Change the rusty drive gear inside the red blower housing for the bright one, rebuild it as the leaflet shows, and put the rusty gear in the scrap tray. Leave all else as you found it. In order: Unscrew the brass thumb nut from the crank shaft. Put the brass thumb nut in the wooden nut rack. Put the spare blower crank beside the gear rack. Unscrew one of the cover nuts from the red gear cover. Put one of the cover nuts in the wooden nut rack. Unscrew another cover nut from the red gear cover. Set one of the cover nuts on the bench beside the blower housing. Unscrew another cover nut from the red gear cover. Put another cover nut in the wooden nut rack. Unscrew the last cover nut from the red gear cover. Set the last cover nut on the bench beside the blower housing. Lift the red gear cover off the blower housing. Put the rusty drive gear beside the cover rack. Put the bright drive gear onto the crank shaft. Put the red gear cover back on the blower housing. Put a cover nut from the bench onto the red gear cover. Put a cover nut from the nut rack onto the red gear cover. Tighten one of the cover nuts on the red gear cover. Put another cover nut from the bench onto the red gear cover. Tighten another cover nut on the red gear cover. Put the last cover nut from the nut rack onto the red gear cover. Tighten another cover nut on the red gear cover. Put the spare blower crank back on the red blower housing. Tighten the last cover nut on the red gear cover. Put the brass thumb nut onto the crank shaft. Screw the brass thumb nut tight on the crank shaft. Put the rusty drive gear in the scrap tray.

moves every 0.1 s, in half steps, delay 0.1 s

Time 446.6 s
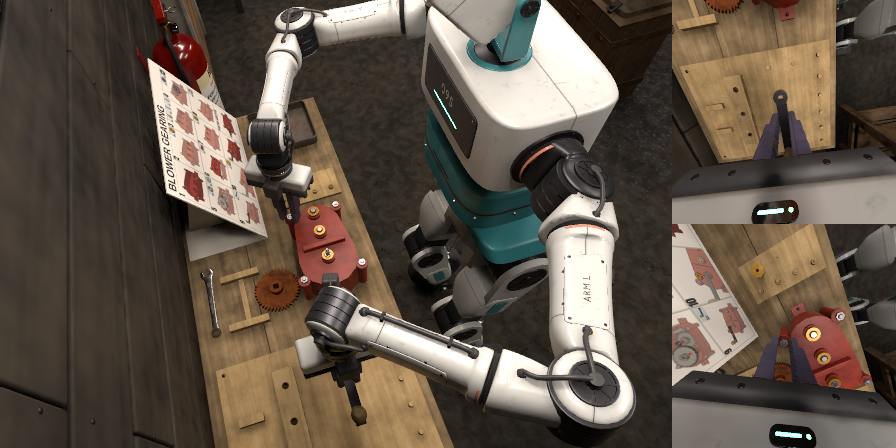C558 R456733399500600500598500480021e466667473 L489720305502600495596500529017e557646280

R500500500500382500500
R500500500500384500500
R500500500500384500500
R500500500500382500500
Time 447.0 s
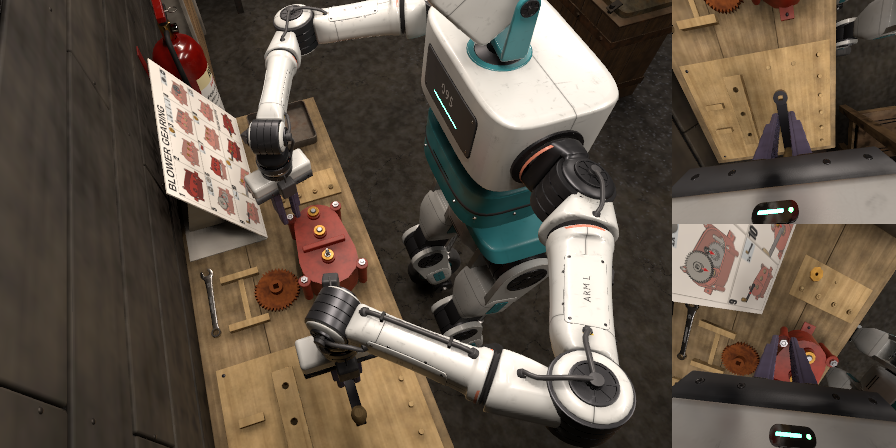C558 R456733399500600500577500563021e466666473 L489720305502600495596500529017e557646280

R500500500500382500500
R500500500500384500500
R500500500500384500500
R500500500500384500500
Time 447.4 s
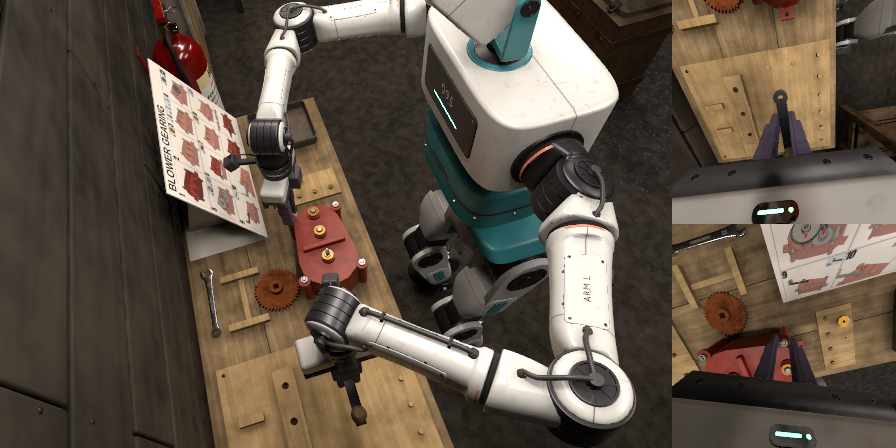C558 R456733399500600500500500600021e466665473 L489720305502600495596500529017e557646280

R500500500500384500500
R500500500500382500500
R500500500500382502500
R500500500500410502500
